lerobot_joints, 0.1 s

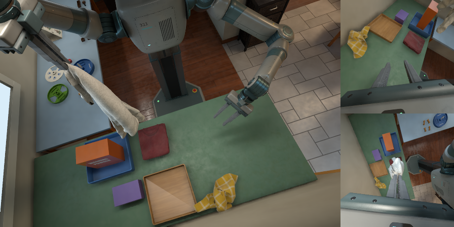R joints 159 35 -120 79 -40 114 -27, 463 -286 863, 1 0 -100, -93 38 0, 5. L joints 46 53 -51 112 88 -68 -3, 563 183 292, 11 -61 -79, -77 -55 32, 50. Torso joints 889. Base. Camera 870 -8 1244, -40 -5 -91, 23 96 -16
{"right_j1.pos": 158.5, "right_j2.pos": 35.3, "right_j3.pos": -119.5, "right_j4.pos": 79.4, "right_j5.pos": -40.3, "right_j6.pos": 114.5, "right_j7.pos": -27.0, "right_grip.pos": 4, "left_j1.pos": 46.3, "left_j2.pos": 53.2, "left_j3.pos": -50.6, "left_j4.pos": 112.0, "left_j5.pos": 88.2, "left_j6.pos": -68.0, "left_j7.pos": -2.6, "left_grip.pos": 39, "t1.pos": 888.7, "forward.pos": 0.0, "left.pos": 0.0, "turn_left.pos": 0.0}

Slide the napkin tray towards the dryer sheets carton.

{"right_j1.pos": 158.6, "right_j2.pos": 35.2, "right_j3.pos": -119.5, "right_j4.pos": 79.4, "right_j5.pos": -40.2, "right_j6.pos": 114.5, "right_j7.pos": -27.0, "right_grip.pos": 6, "left_j1.pos": 46.2, "left_j2.pos": 53.3, "left_j3.pos": -50.5, "left_j4.pos": 112.0, "left_j5.pos": 88.3, "left_j6.pos": -68.0, "left_j7.pos": -2.7, "left_grip.pos": 39, "t1.pos": 888.8, "forward.pos": -0.6, "left.pos": 2.3, "turn_left.pos": 0.0}
